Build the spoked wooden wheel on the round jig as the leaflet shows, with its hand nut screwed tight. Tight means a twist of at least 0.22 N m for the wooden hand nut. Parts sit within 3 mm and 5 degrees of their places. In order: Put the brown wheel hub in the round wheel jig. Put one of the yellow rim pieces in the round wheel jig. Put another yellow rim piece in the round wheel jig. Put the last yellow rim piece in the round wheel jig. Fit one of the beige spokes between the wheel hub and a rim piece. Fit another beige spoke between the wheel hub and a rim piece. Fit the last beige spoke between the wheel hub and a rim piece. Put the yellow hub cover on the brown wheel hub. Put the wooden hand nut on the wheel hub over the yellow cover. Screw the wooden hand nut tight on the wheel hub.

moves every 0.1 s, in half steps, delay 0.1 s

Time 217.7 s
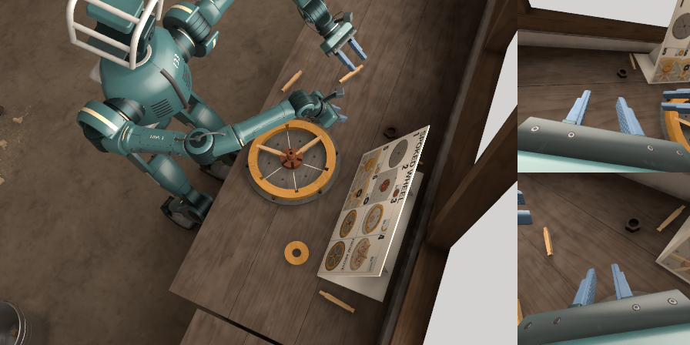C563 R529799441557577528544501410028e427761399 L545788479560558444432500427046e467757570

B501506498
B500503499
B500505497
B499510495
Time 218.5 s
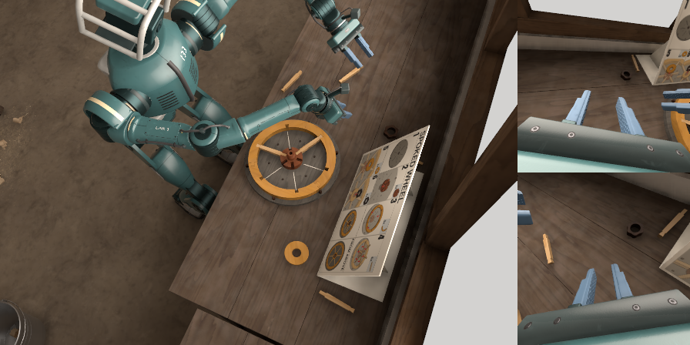C563 R533799444557577527541501409028e431761406 L550788481558557443430500429046e475757575

B498532485
B499534485
B499536484
B498536484
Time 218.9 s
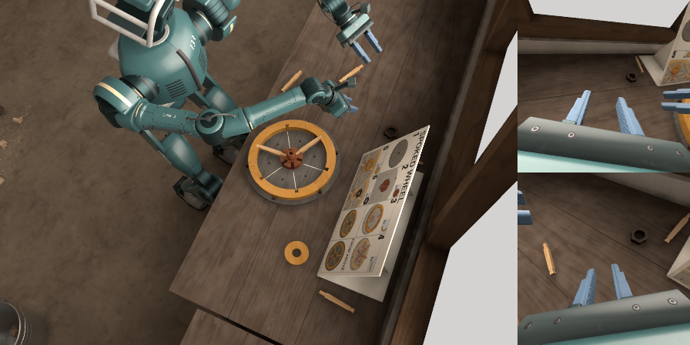C563 R539799449559577524537501407028e435761415 L557788485556557440427500432046e487757582

B498536484
B498534484
B499532485
B499529487
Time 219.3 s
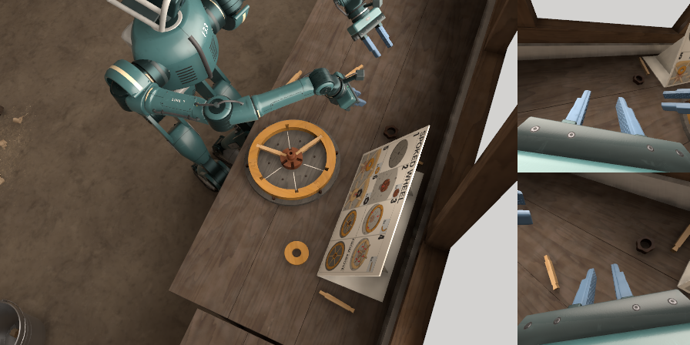C563 R546799455560577521532501405028e440761426 L566788490553557437423500436046e500757590

B499526488
B499522490
B499517492
B499511495
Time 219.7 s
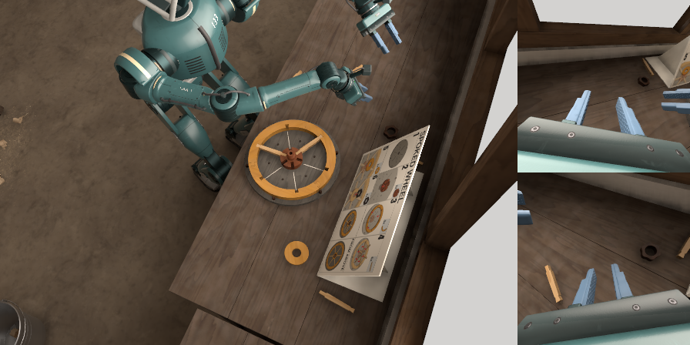C563 R551799458560577519529501404028e444761433 L573788493550557435421500439046e510757595

B499506497
hold
hold
hold
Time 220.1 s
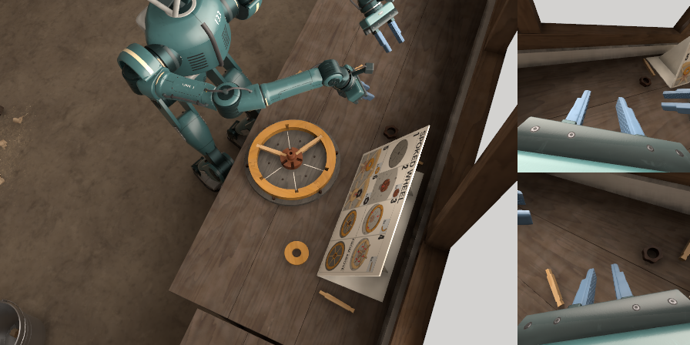C563 R552799459561577518528501404028e445761435 L574788493550557435420500440046e513757597

R496504514500496498504
R491508531501490494500
R484514552504484488500
R477518571506478485500
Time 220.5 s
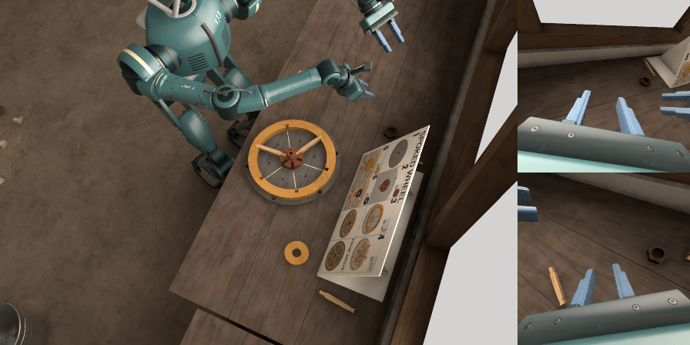C563 R551800463562576521531501405032e444762434 L574788493550557435420500439046e513757597

R475522585508476485500
R474520591509474483500
R474518587509474483500
R476516579508476485500
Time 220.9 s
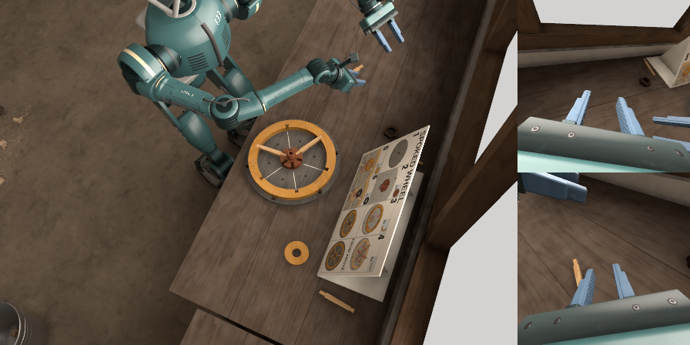C563 R546804480565567536547501412032e442768429 L574788493550557435420500439046e513757597

R482514562508482489500
R488508539505488493500
R493504519
R499500506502498498500
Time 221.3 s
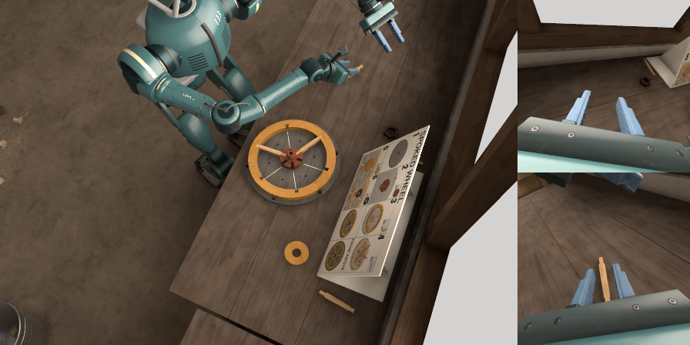C563 R542807493565559548559500419032e441774429 L574788493550557435420500439046e513757597

hold
R500500500
R500502500
R500514500
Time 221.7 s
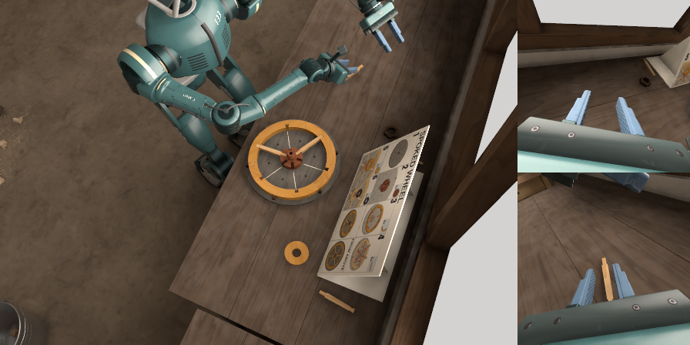C563 R542807494565558549560500420032e441775430 L574788493550557435420500439046e513757597

R500528502
R500538502
R502540502
R502532500
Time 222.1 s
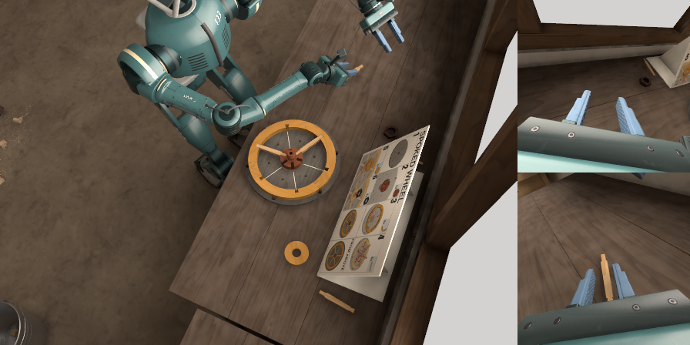C563 R542812495565558549560500420032e441777430 L574788493550557435420500439046e513757597

R500520500
R498512500
R500506500
hold
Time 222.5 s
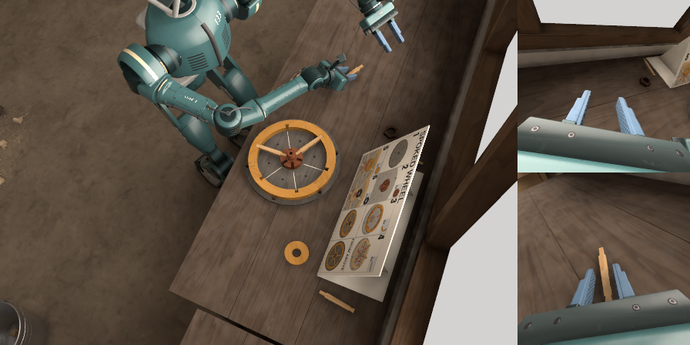C563 R542817495565558549560500420032e441780431 L574788493550557435420500439046e513757597

R500500500
R500500500500500500468
hold
hold
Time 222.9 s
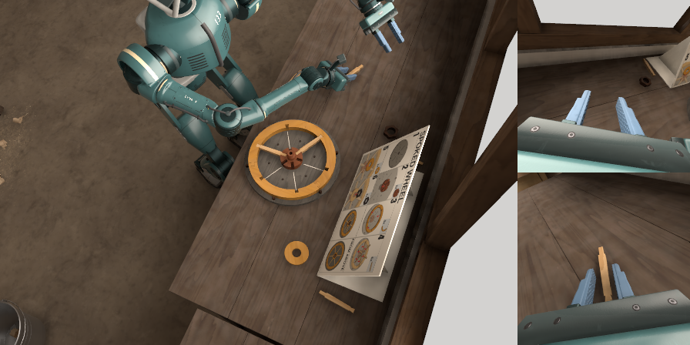C563 R542817495565558549560500420025e441780431 L574788493550557435420500439046e513757597

hold
hold
hold
R500498500
R500488500
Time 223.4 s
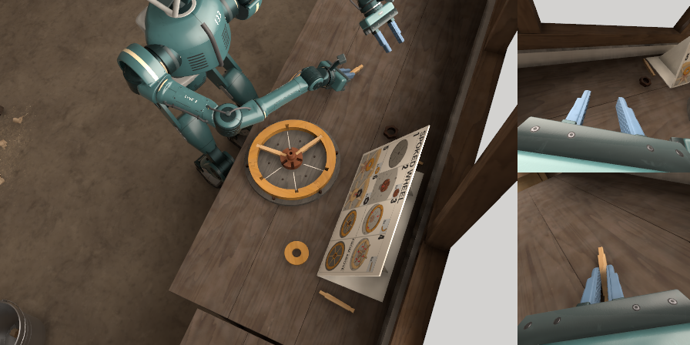C563 R542817495565558549560500420012e441780431 L574788493550557435420500439046e513757597

R500476500
R500464498
R500458500
R500464500
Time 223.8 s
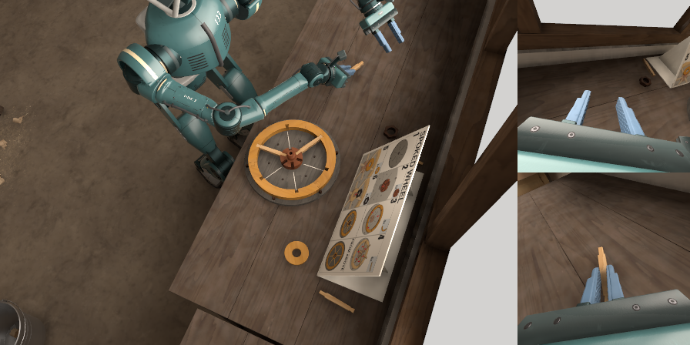C563 R542811495565558549560500420012e441778430 L574788493550557435420500439046e513757597

R500478500
hold
hold
hold
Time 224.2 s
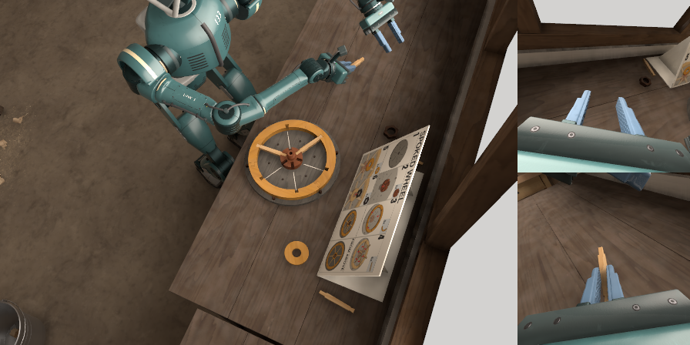C563 R542807495565558549560500420012e441775430 L574788493550557435420500439046e513757597

R493490491
R483480477
R468470459
R456466443
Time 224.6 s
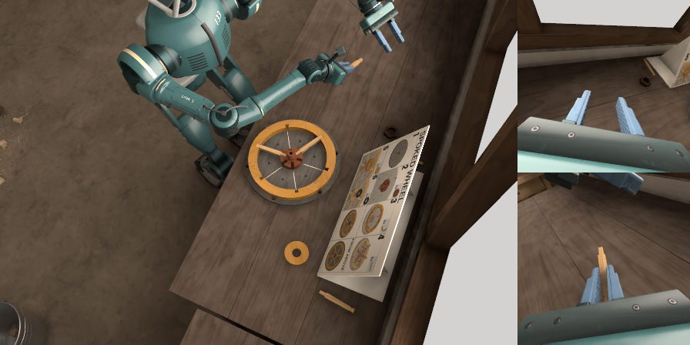C563 R540804491565558549560500420012e440774427 L574788493550557435420500439046e513757597

R448472429
R441484424500500502500
R438494420
R436498419
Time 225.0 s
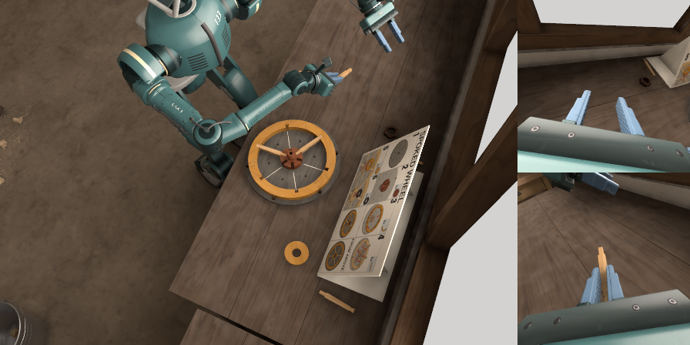C563 R528799476566558548559500419012e429772412 L574788493550557435420500440046e513757597

R436502419
R436502419
R436502417
R436502415500500502500
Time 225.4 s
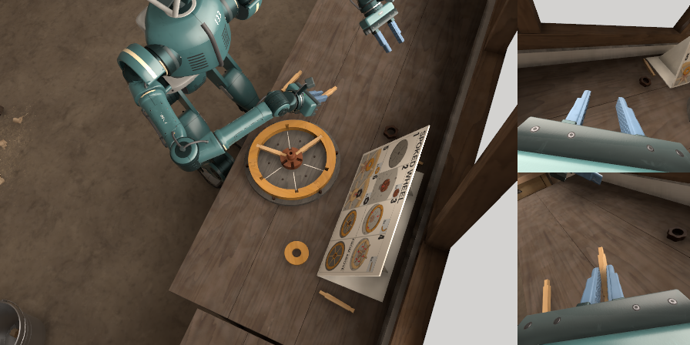C563 R514799458566558548559500419012e413773400 L574788493550557435420500440046e513757597

R436502415e416500465
R438502418
R438500416500500500500
R440500416
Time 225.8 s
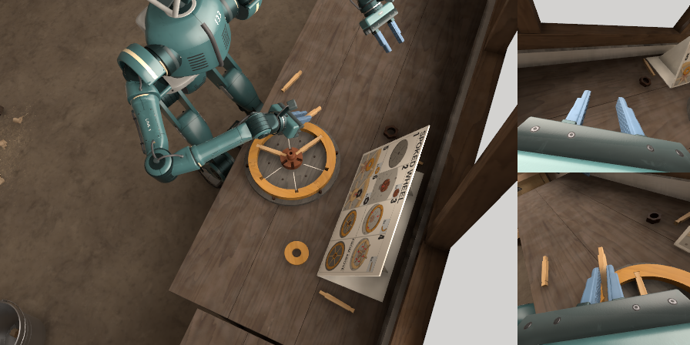C563 R500799440566559547559500419012e395774392 L574788493550557435420500440046e513757597

R440502418
R440500416
R440500416500500498500
R442500418
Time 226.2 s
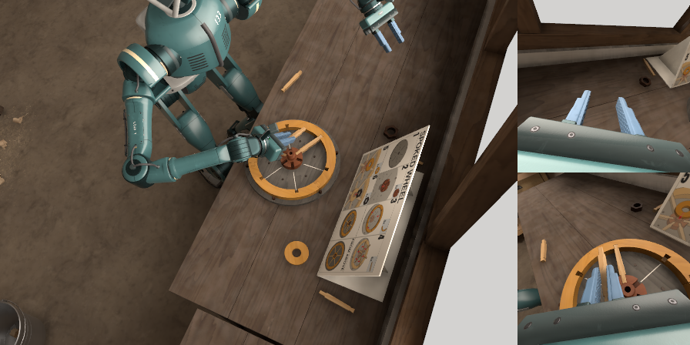C563 R487799421566558547559499419012e378776389 L574788493550557435420500440046e513757597

R443504420
R448508427502500500500
R462510446
R475508466
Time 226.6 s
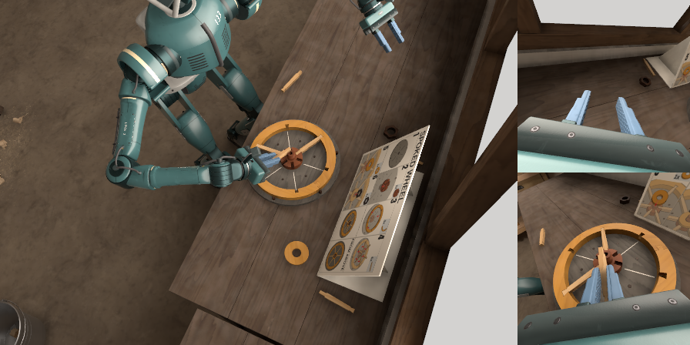C563 R475800405567557548558500419012e365777390 L574788493550557435420500440046e513757597

R488506484
hold
R500500500
hold
R500502500
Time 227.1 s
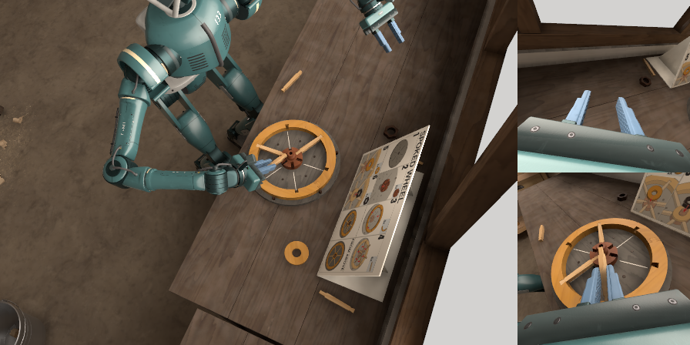C563 R472801402566558548559500419012e363777390 L574788493550557435420500439046e513757597

R500508500498502500500
R500516500
R500524502
R500530500
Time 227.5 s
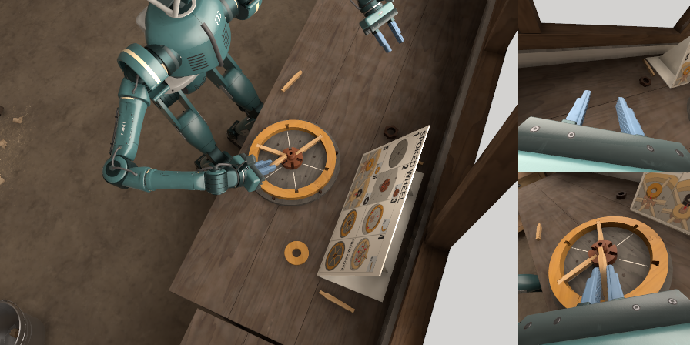C563 R472803402567558547558499418012e362777390 L574788493550557435420500439046e513757597

R500526500
R500516500
R502510500
R502506500
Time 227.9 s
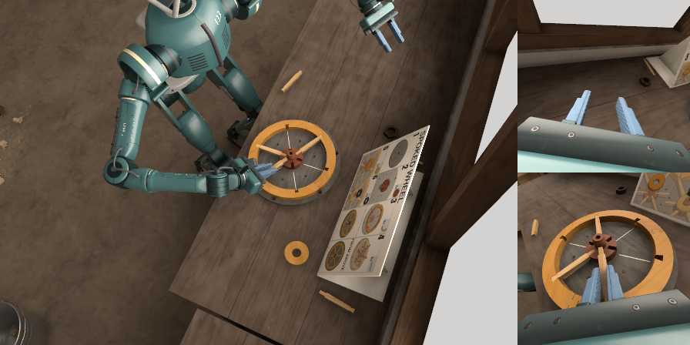C563 R472808402567558547558499418012e362779391 L574788493550557435420500439046e513757597

R500504502
Re500492498
R498502500
hold
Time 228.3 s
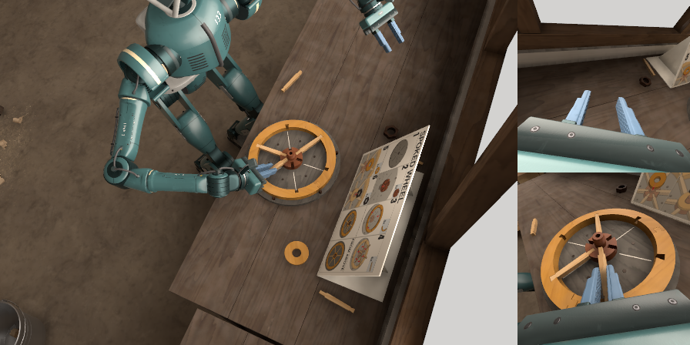C563 R472809402567558547558499418012e362779391 L574788493550557435420500439046e513757597

hold
R500500498
R500502498
R502502500
R502502502
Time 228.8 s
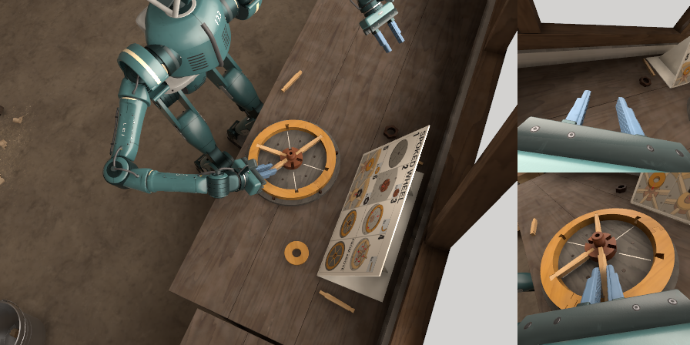C563 R472809402567558547558499418012e362779391 L574788493550557435420500439046e513757597

R500504502
hold
R498506500500498502500
R500506500
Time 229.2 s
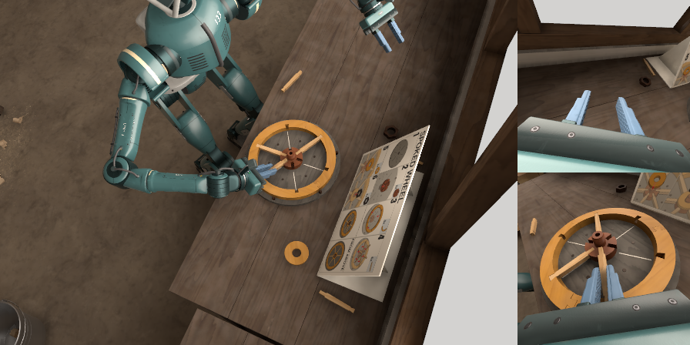C563 R472810402567558547558499418012e362779391 L574788493550557435420500439046e513757597

R502508500
R500510500
R500508500
R500506500
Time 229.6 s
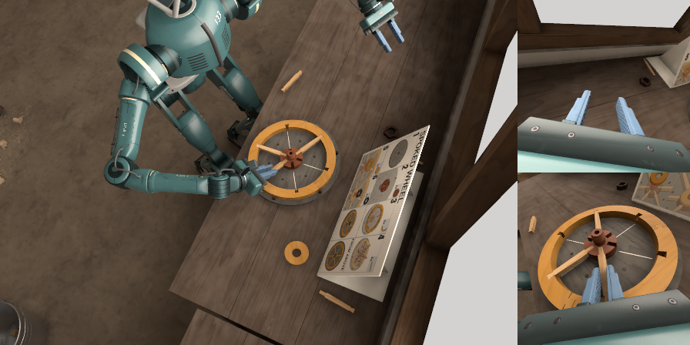C563 R472811402566558547558499419012e362780391 L574788493550557435420500439046e513757597

R500506500
R500504500
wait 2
R500502500500500500516
hold
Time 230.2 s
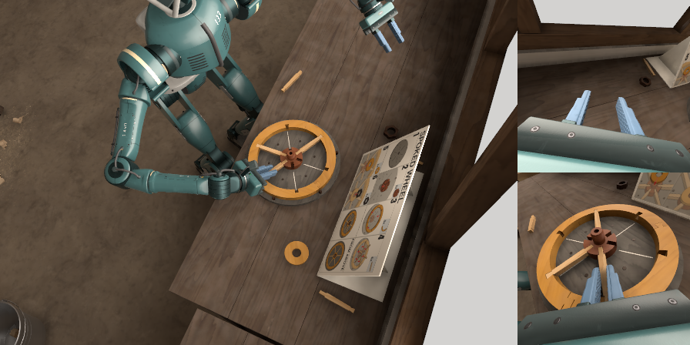C563 R472812402566558547558499419012e362780391 L574788493550557435420500439046e513757597

hold
R500500500
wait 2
R500492500
R500480500
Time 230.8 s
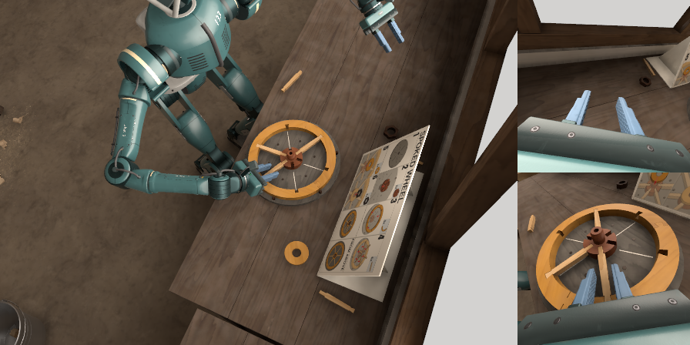C563 R472812402566558547558499419028e362780391 L574788493550557435420500439046e513757597

R500460500
R500440500
R500442500
R500460500
